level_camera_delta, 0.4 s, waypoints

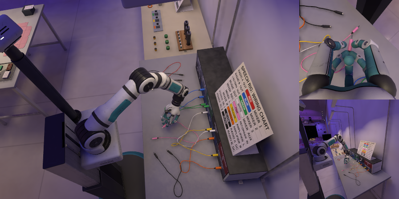R -44 1275 610, -43 74 -52, -8 54 84, 21, tips 0 -24 147, 23 -8 147, 1 10 142, 12 -17 93, -9 0 144. Base. Camera 2225, -11 84 53, 99 13 0

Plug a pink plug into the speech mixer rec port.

R531498506500447500497t500500500i500500500m494494495r500500500l507505495
